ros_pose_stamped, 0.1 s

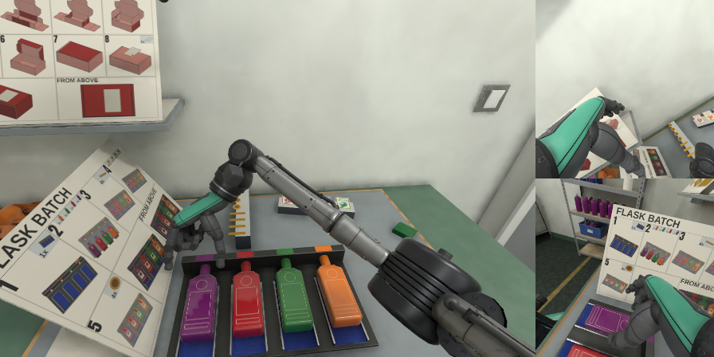R 446 92 143, -45 1 -89, 5 100 -1, 54, tips 15 1 124, 15 97 126, 6 44 74, -10 40 66, -22 39 60. L 560 80 572, 22 0 -98, -98 0 -22, 96, tips 15 12 123, 21 -106 124, 4 -106 125, -13 -107 122, -28 -104 102. Base. Head -6 29. Camera 116 -9 527, 84 -9 -53, -10 -99 1
right_pose: {position: {x: 0.4458, y: 0.0923, z: 0.1429}, orientation: {x: -0.027, y: -0.973, z: 0.000, w: 0.230}}
right_gripper: {position: 0.0543}
right_thumb: {thumb_x: 0.0150, thumb_y: 0.0010, thumb_z: 0.1242}
right_index: {index_x: 0.0152, index_y: 0.0969, index_z: 0.1256}
right_middle: {middle_x: 0.0058, middle_y: 0.0437, middle_z: 0.0743}
right_ring: {ring_x: -0.0099, ring_y: 0.0396, ring_z: 0.0662}
right_little: {little_x: -0.0216, little_y: 0.0388, little_z: 0.0599}
left_pose: {position: {x: 0.5603, y: 0.0801, z: 0.5719}, orientation: {x: -0.702, y: 0.704, z: -0.078, w: 0.077}}
left_gripper: {position: 0.0960}
left_thumb: {thumb_x: 0.0150, thumb_y: 0.0120, thumb_z: 0.1231}
left_index: {index_x: 0.0211, index_y: -0.1057, index_z: 0.1242}
left_middle: {middle_x: 0.0040, middle_y: -0.1062, middle_z: 0.1253}
left_ring: {ring_x: -0.0125, ring_y: -0.1069, ring_z: 0.1215}
left_little: {little_x: -0.0281, little_y: -0.1044, little_z: 0.1022}
base: {forward: 0.0000, left: 0.0000, turn_left: 0.000}
head: {pan: -0.101, tilt: 0.501}

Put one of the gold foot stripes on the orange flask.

right_pose: {position: {x: 0.4580, y: 0.0865, z: 0.1432}, orientation: {x: -0.085, y: -0.973, z: 0.001, w: 0.213}}
right_gripper: {position: 0.0390}
right_thumb: {thumb_x: 0.0150, thumb_y: 0.0130, thumb_z: 0.1092}
right_index: {index_x: 0.0152, index_y: 0.0859, index_z: 0.1186}
right_middle: {middle_x: 0.0058, middle_y: 0.0435, middle_z: 0.0746}
right_ring: {ring_x: -0.0099, ring_y: 0.0397, ring_z: 0.0659}
right_little: {little_x: -0.0213, little_y: 0.0391, little_z: 0.0604}
left_pose: {position: {x: 0.5602, y: 0.0800, z: 0.5721}, orientation: {x: -0.702, y: 0.704, z: -0.078, w: 0.077}}
base: {forward: 0.0001, left: -0.0001, turn_left: 0.001}
